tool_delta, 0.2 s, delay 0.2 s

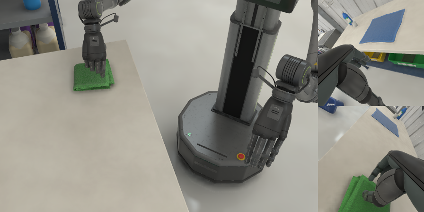R -219 1052 1138, 0 100 0, 15 0 -99, 16, tips 18 31 148, 18 78 149, 7 51 88, -12 48 79, -26 46 71. L 307 918 673, 0 100 0, 48 0 87, 114, tips 18 13 147, 25 -124 148, 5 -124 149, -15 -125 145, -33 -123 122. Camera 1120, 1 74 67, 100 -1 0

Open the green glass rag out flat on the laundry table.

R499502506500500499499t500501500i500501500m500501500r500500500l501500500 L500500500500500500500
